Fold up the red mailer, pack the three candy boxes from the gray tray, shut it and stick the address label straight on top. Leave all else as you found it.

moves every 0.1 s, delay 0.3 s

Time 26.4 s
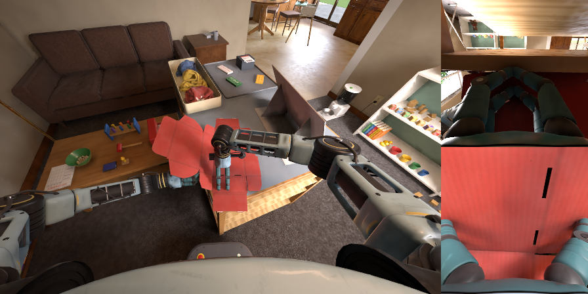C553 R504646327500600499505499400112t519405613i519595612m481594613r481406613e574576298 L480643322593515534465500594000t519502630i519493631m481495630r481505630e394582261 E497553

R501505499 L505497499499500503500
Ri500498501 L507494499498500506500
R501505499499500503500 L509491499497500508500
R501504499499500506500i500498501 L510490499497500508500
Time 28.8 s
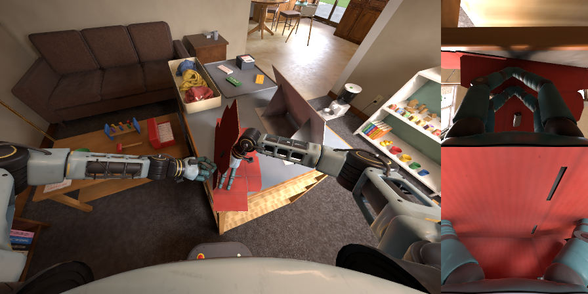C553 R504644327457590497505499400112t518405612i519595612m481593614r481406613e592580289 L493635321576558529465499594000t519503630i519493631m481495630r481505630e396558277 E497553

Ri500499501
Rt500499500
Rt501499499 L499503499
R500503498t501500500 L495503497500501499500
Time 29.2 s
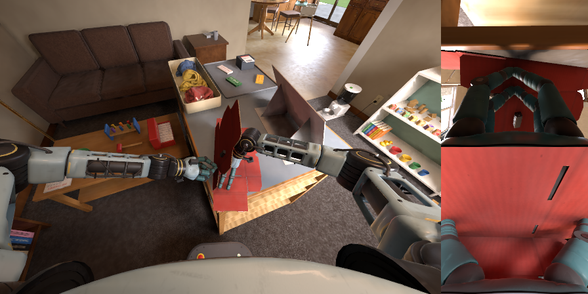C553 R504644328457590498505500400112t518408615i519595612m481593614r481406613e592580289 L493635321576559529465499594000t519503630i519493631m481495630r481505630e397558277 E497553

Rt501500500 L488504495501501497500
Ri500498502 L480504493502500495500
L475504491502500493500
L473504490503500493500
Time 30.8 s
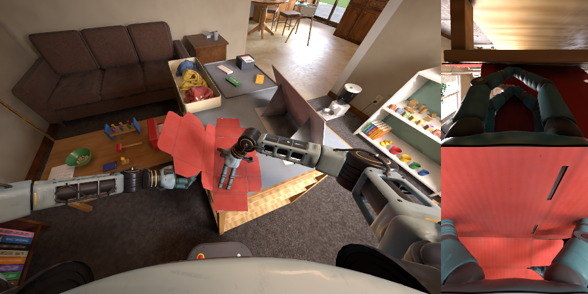C553 R503644328457590497505499400112t518407614i519595612m481593614r481406613e592580289 L475637315584544532465499594000t519503630i519493631m481495630r481505630e384565258 E497553

hold
Rt501498498 L501501499
Ri500497502
hold
Rt501498498
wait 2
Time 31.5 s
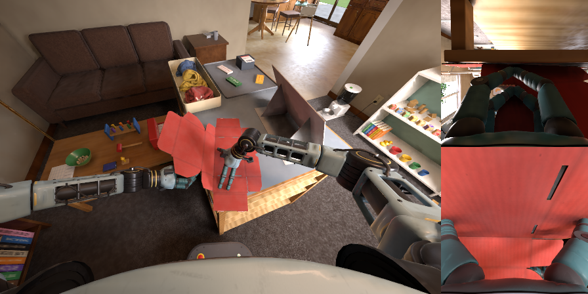C553 R503644327457590497505499400112t519406613i519594613m481593614r481406613e592580289 L475637315584544532465499594000t519503630i519493631m481495630r481505630e384565258 E497553

L501505499501500497500
Rt500499499i500500501 L500510499502500494500
Ri500501500 L498516499503500489500
L496521499505500486500
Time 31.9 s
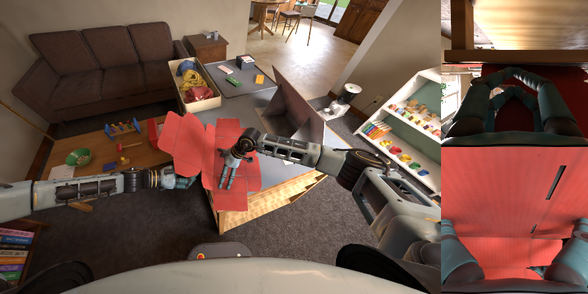C553 R503644327457590496506499400112t519405612i519593614m481593614r481406613e592580289 L475637315584544532465499594000t519503630i519493631m481495630r481505630e384565258 E497553

L494524498506500483500e512531498
Ri500498501 L495525497507500482500
L495526498507499482500
L496525498506499483500
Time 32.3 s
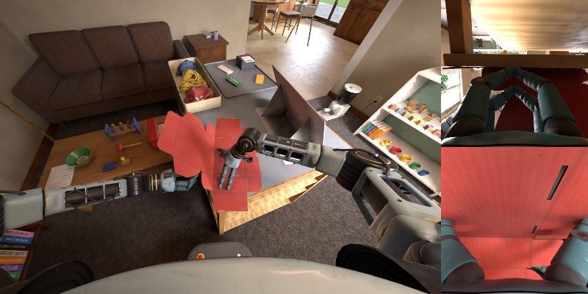C553 R503644327457590497505499400112t519405612i519595612m481593614r481406613e592580289 L475642315589532532466500594000t519503630i519493631m481495630r481505630e386571257 E497553

L496522498505499485500
Rt501500500 L497518498504499489500
L498512498503499493500
L500506499
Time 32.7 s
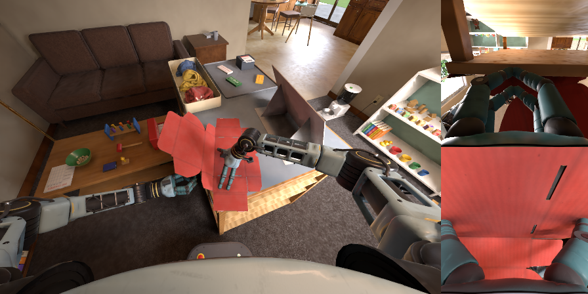C553 R503644327457590496505499400112t518405612i519594613m481593614r481406613e592580289 L473649314594510534466500594000t519503630i519493631m481495630r481505630e392583257 E497553

hold
Rt500501501
Ri500500499
Ri500501499
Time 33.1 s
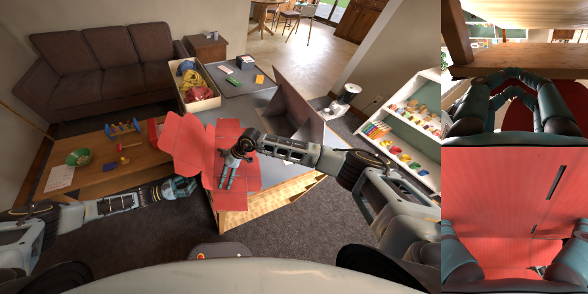C553 R503644327457590496505498400112t519405612i519593614m481593614r481406613e591580289 L473652314594501535465500594000t519503630i519493631m481495630r481505630e397590258 E497553

Rt500502501
hold
Rt501501501i500501499 L500501500
Rt501499499
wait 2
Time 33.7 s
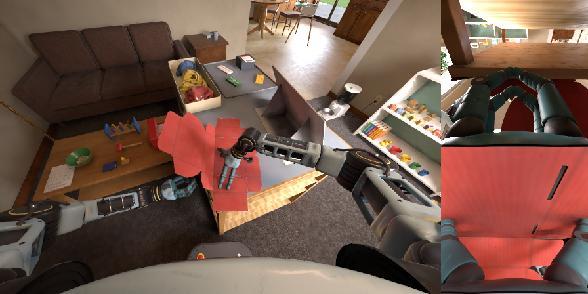C553 R503644328457590497505499400112t518407614i519595613m481593614r481406613e592580289 L473652314594501535465500594000t519503630i519493631m481495630r481505630e397590258 E497553

R500499498 L499499502499500502500
R501495498t501499499 L499496505498500504500
R506493498500500503500 L499493509497500507500
R513493499500500506500 L499490511497500510500
R521495499500500509500t499499499 L501488512497500511500
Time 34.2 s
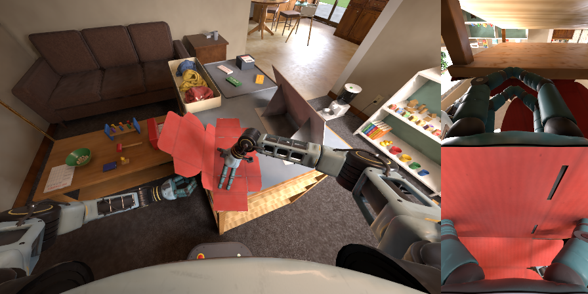C553 R503644327457590497505499400112t519406613i519595612m481593614r481406613e592580289 L473652314594502535465500594000t519503630i519493631m481495630r481505630e397590258 E497553

R526496499500500511500 L502488512496500512500
R525500499499500510500 L505488512496500512500
R519503499499500508500 L506488511496500512500
R511507499500500505500 L508489510496500512500
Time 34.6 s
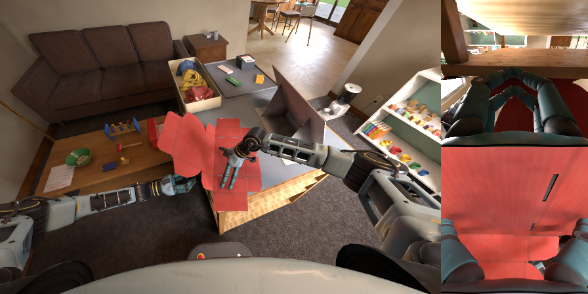C553 R507641327452588497505499400112t519406613i519594613m481593614r481406613e596579287 L472650318593512535465500594000t519503630i519493631m481495630r481505630e394584258 E497553

R505509499500500503500 L510489508496500512500
R502507499 L512489508496500512500
R501506499 L513489507496500512500
L513491506497501510500
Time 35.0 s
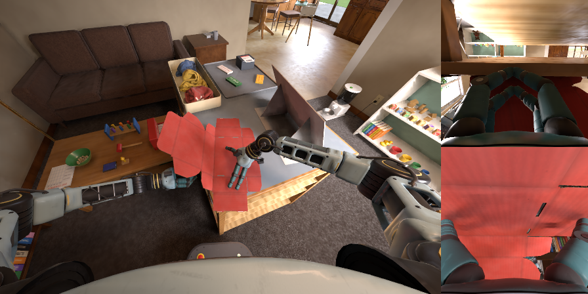C553 R513642327444583496505499400112t518406613i519594613m481593614r481406613e602580282 L473646321590526534465500594000t519503630i519493631m481495630r481505630e390578260 E497553

L512493505497501508500
Rt501499499 L510494503
L509492502
L510491500
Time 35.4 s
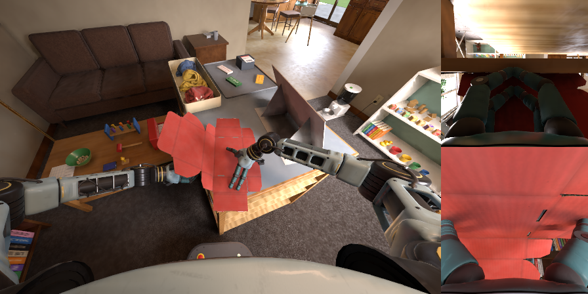C553 R513643327443582496505499400112t518406613i519595613m481593614r481406613e603580281 L477643324586540532465499594000t519503630i519493631m481495630r481505630e390571264 E497553

L512490499
L514490499
Ri500499500 L515491499
Rt501499499 L515492499
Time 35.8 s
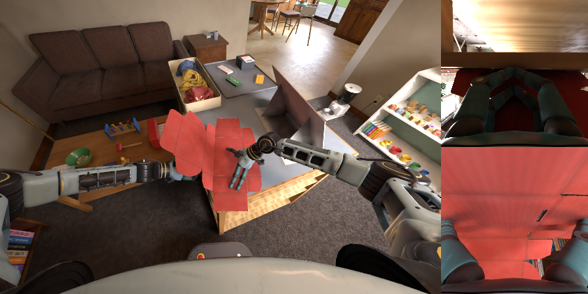C553 R514643327443582496505499400112t518406613i519595612m481593614r481406613e603580281 L480640325584544531466500594000t519503630i519493631m481495630r481505630e391568267 E497553

R500503499 L516493499
Ri500501499 L517494499
Ri500502498 L517496499
Rt501500500 L516498499
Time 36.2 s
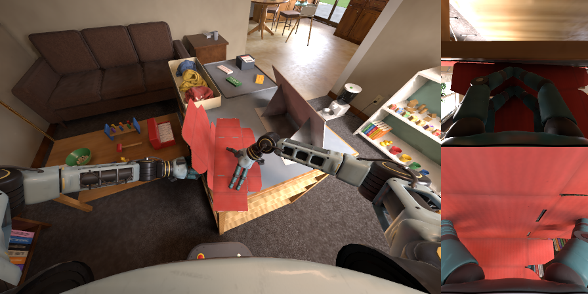C553 R514643327443582496505499400112t518405613i519593614m481593614r481406613e603580281 L485637325584544531466500594000t519503630i519493631m481495630r481505630e391567268 E497553

L515500499500500501500
Ri500502499 L514500499498500506500
L513499499496500513500
L512499499494500518500
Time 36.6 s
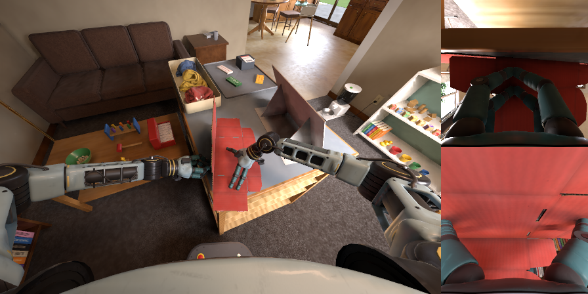C553 R513643327443582496505499400112t519405612i519594613m481593614r481406613e602580281 L490635325584544531466500594000t519503630i519493631m481495630r481505630e393568270 E497553

L511500499493500520500
Rt500501501 L509501499493500520500
Ri500498502 L507502500493500519500
Ri500497502 L506503500494500518500
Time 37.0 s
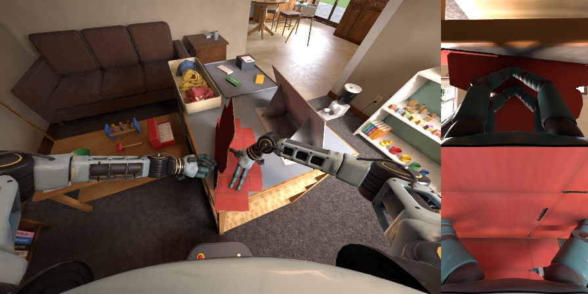C553 R514643327443582497505499400112t519405612i519597611m481593614r481406613e603580281 L494635325580553529466500594000t519503630i519493631m481495630r481505630e397561277 E497553

Ri500497503 L505503500495500517500
Rt500502502i500496503 L503503501
L501503501498499507500
Rt499502502
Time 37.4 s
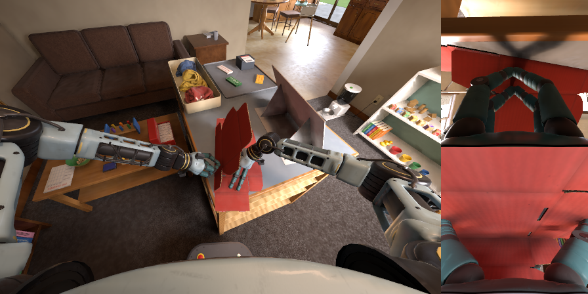C553 R514643327443582497505500400112t519405612i519597611m481593614r481406613e603580281 L496635324567570524466500594000t519503630i519493631m481495630r481505630e409544287 E497553

Ri500498501
Rt500503502 L500502500500500501500
hold
R505498500t500514510i500486509m500487509r500513509
